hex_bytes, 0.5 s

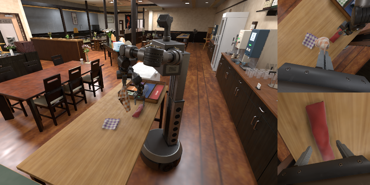R 11 767 1237, 0 100 0, -94 0 33, 80. L -112 435 1006, -6 95 30, 98 0 20, 2. Base. Camera 841, 0 45 89, 100 0 0

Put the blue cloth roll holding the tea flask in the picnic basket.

8227E5A27800800800458800800800800800800FF6800800800
